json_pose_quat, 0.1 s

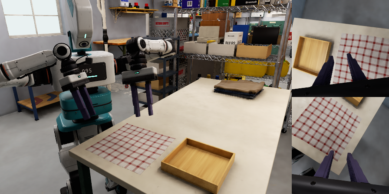R 432 -70 157, 32 21 -92, 76 -64 12, 40. L 565 106 174, 37 -8 -92, -67 -71 -21, 40. Base. Camera 1203 -226 499, -83 44 -34, 48 88 -2
{"right": {"position": [0.432, -0.070, 0.157], "rotation": [0.026, -0.883, -0.426, -0.192], "gripper": 0.040}, "left": {"position": [0.565, 0.106, 0.174], "rotation": [0.036, -0.905, 0.378, -0.191], "gripper": 0.040}, "base": [0.000, 0.000, 0.000]}

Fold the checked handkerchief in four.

{"right": {"position": [0.433, -0.072, 0.140], "rotation": [0.029, -0.896, -0.402, -0.189]}, "left": {"position": [0.577, 0.097, 0.159], "rotation": [0.036, -0.932, 0.301, -0.198]}}
